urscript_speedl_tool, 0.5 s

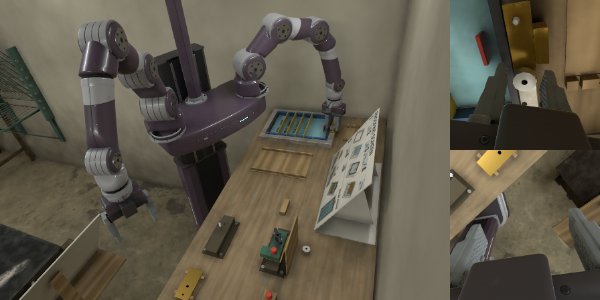R -334 607 540, 0 100 0, -82 0 -58, 94. L 385 852 1245, 1 100 0, 74 -1 -67, 38. Base. Camera 904, -9 59 80, 99 15 0

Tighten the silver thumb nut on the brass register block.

speedl(in_tool([0.000, 0.000, 0.000, 0.00, 0.00, 0.00]), a=5) # right
rq_move(0) # right
speedl(in_tool([0.000, 0.000, 0.001, 0.00, 0.00, 0.00]), a=5) # left
rq_move(188) # left
set_base([0.000, 0.000, 0.000])
